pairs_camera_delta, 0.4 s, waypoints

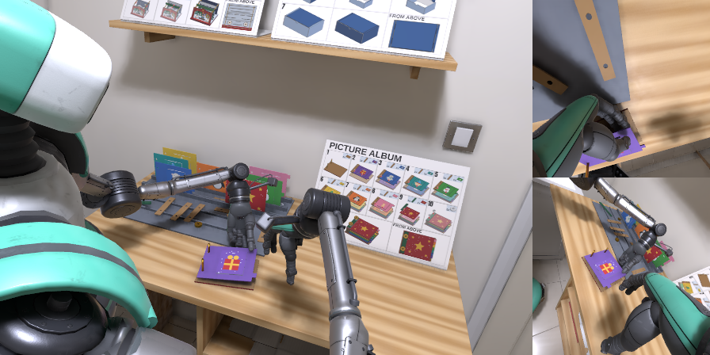R 29 179 782, -8 90 44, -39 -43 81, 86, tips 16 -4 124, 24 97 126, 6 97 125, -10 41 66, -21 39 60. L -41 195 1009, 18 68 -71, 8 -73 -68, 7, tips 14 -36 124, 24 -57 125, 6 -59 125, -10 -43 56, -22 -41 51. Base. Camera 679, 8 -89 -45

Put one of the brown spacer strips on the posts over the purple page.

R: position x=+0 y=+0 z=+0 rotation rx=+0.1 ry=+0.2 rz=+0.2 grip=-1 thumb thumb_x=+0 thumb_y=+0 thumb_z=+0 index index_x=+0 index_y=+0 index_z=+0 middle middle_x=+0 middle_y=+0 middle_z=+0 ring ring_x=+0 ring_y=+0 ring_z=-1 little little_x=+1 little_y=+0 little_z=+0 | L: position x=+2 y=-15 z=+8 rotation rx=+9.0 ry=-2.2 rz=+4.2 grip=+7 thumb thumb_x=+0 thumb_y=+5 thumb_z=+0 index index_x=+0 index_y=-6 index_z=+0 middle middle_x=+0 middle_y=-5 middle_z=+0 ring ring_x=+0 ring_y=+1 ring_z=+1 little little_x=+1 little_y=+2 little_z=+2 | base forward=+0 left=+0 turn_left=+0.0
